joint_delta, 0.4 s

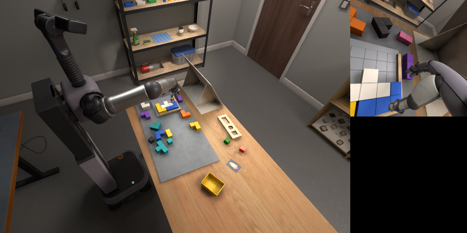R joints 109 21 43 81 -68 -32 14, 571 -40 914, -16 -12 -98, 80 57 -20, 67, tips 13 -1 105, 20 79 105, 5 79 105, -8 34 55. Torso joints 813. Base. Camera 84 -854 1820, 34 56 -76, 85 -53 -1

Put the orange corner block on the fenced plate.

R580379326502442555985499t500499500i500501500m500500500r500500500 B500500500
